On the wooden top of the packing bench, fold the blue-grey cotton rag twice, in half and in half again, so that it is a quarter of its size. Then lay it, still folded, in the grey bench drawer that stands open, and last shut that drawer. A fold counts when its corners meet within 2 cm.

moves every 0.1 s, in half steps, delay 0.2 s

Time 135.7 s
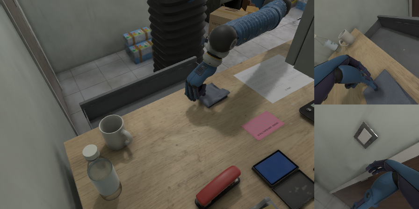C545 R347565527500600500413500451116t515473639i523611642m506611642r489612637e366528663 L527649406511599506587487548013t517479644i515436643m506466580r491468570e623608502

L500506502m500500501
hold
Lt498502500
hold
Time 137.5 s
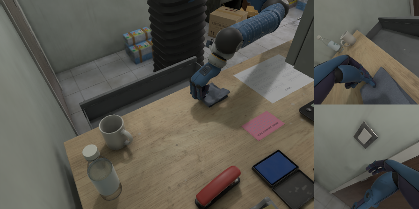C545 R347565527500600500413500451116t515473639i523611642m506611642r489612637e366528663 L529651407505600503587494549000t516470644i515452642m506465580r491468570e626614508

Lt498499500i500503499
Lt498493499i501508496m501501499r500500499
L500492502t499488499i502513494m501500496r500500496
L500478502t500485498i503515493
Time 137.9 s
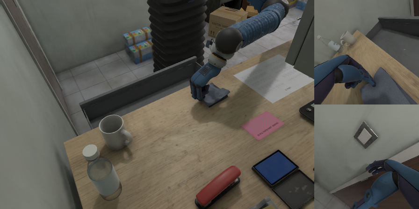C545 R347565527500600500413500451116t515473639i523611642m506611642r489612637e366528663 L529651407505600503587494549000t516468644i515453643m506465580r491468570e626614508

L498466502502500498500t500485499m500500496r500500496
L496460500502500496500m500500496r500499496
L494456498502500496500m500500496
L494454498m500500496r500499497
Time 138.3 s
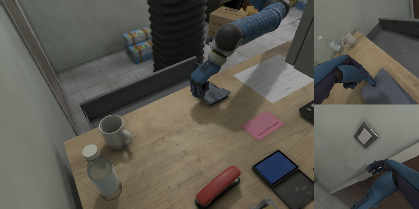C545 R347565527500600500413500451116t515473639i523611642m506611642r489612637e366528663 L529647407506600504587493549000t517468644i515453643m507464578r491468566e625613507

L494456498502500498500m500500496r500499497
L494460498r500499497
L494468500502500498500m500500496r500499497
L496482502r500499497
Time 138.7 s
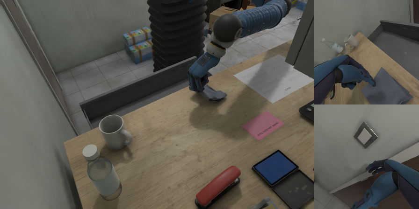C545 R347565527500600500413500451116t515473639i523611642m506611642r489612637e366528663 L528639406508600505587491548000t517467644i516453643m506464576r491467561e624609503

Lm500500496r500498498
hold
Lm500500496
hold
Lm501500496
hold
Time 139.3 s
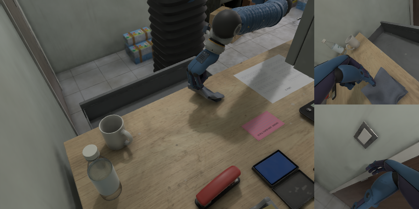C545 R347565527500600500413500451116t515473639i523611642m506611642r489611637e366528663 L527636406509599505587490548000t517467644i516453643m506464574r491464558e624607501

Lm500500496
Lm500500496
hold
L500498502m501500496
L494510498e497492492
L488522495
L486530495m500500496
L486532495
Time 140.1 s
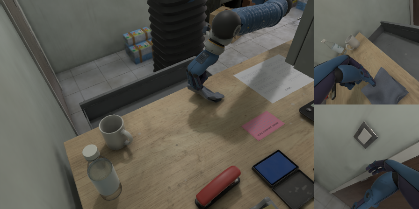C545 R347565527500600500413500451116t515473639i523611642m506611642r489612637e366528663 L526638406509599505587490548000t517467644i516453643m507464571r491464558e624606501

L488528495498500500500
L490526497m500499496
L492524497
L492520499
